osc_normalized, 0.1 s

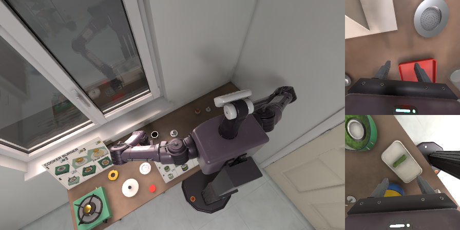R 228 -228 892, 0 0 -100, -90 44 0, 79. L 349 409 841, 0 0 -100, 9 100 0, 66. Base. Camera -168 274 2118, 51 -10 -85, -33 -94 -8

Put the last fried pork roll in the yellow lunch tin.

[0.000, -0.035, -0.042, -0.003, 0.002, 0.109, -0.43, 0.000, 0.000, 0.000, 0.000, 0.000, 0.000, -0.19, 0.000, 0.000, 0.000]
